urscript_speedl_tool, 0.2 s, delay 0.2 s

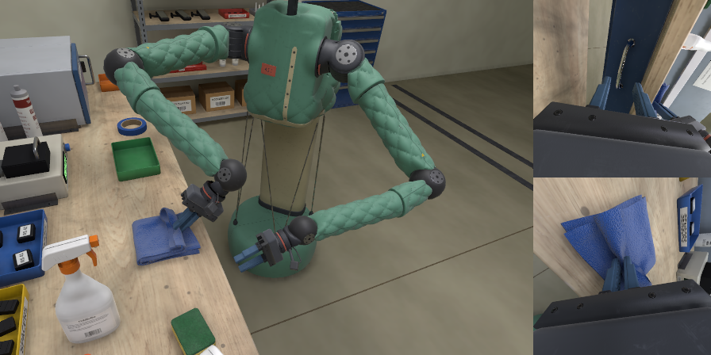R -197 723 722, -66 71 -25, -70 -70 -14, 8. L -22 830 688, -87 31 -39, -28 -95 -13, 40. Camera 913, 4 60 80, 100 -6 0

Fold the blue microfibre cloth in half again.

speedl(in_tool([0.002, 0.000, -0.014, -0.01, -0.01, -0.02]), a=5) # right
rq_move(180) # right
speedl(in_tool([0.000, 0.000, 0.000, 0.00, 0.00, 0.00]), a=5) # left
rq_move(163) # left
